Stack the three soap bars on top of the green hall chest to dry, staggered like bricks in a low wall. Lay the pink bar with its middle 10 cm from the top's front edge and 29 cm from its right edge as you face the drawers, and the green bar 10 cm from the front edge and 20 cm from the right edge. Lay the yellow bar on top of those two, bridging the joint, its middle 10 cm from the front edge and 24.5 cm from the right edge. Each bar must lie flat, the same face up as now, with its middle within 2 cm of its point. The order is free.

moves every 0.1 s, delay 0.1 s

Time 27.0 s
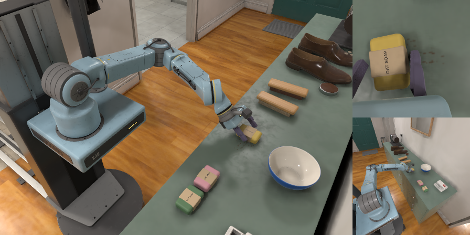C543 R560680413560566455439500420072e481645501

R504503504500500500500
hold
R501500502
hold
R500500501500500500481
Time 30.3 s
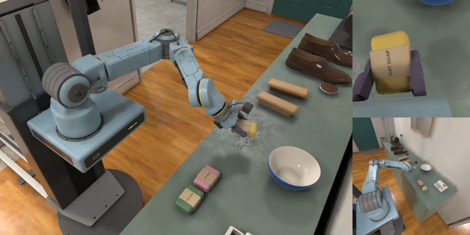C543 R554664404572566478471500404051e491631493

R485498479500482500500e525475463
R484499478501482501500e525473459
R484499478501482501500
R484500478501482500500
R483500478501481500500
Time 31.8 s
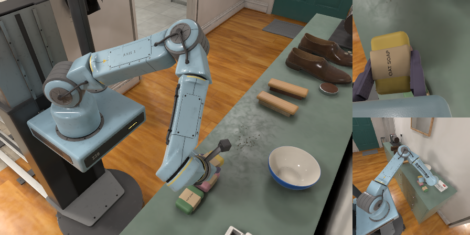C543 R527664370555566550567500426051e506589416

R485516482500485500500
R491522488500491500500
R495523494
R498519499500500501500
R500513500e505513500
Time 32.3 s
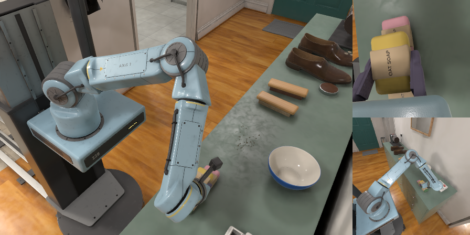C543 R522673363546566559580499439051e504592399

R500507500
hold
hold
R500500500500500500500
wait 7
R500500500500500500514
R500500500500500500510
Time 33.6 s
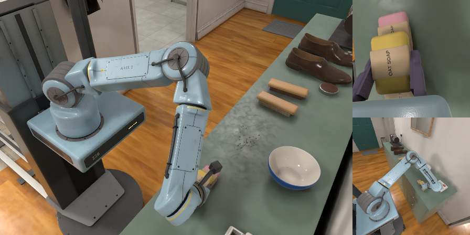C543 R522675363546566560579500439051e505595398

hold
hold
R500500500500500500511
R501493498
R502482496
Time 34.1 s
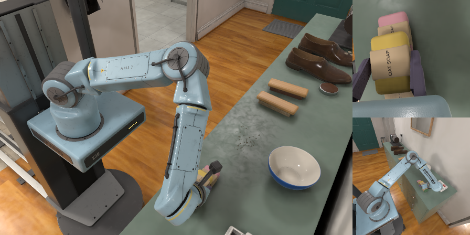C543 R522675363546566560579500439063e505595398

R498468494499500500500
R490458493
R480455493e480463498
R471459494e478464496
R471469495e479470495
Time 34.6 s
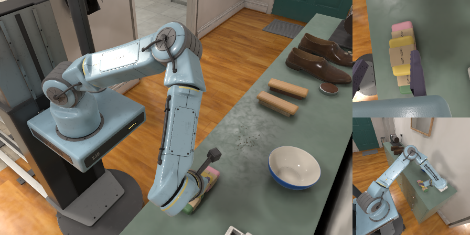C543 R518658360546566559579499439072e498581398

R475477496e482477495
R485487498
hold
hold
hold
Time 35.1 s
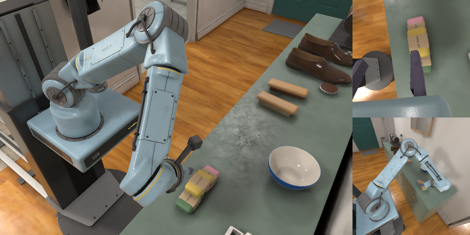C543 R507647359546566559579499439072e490570397

R500500500
hold
hold
hold
hold
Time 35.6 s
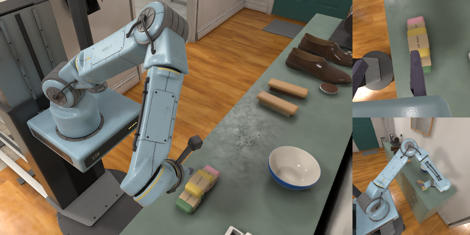C543 R507647359546566559580500439072e490571397

hold
hold
hold
hold
hold
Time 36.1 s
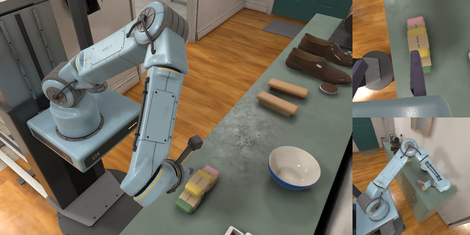C543 R507647359546566559580500439072e490571397

done
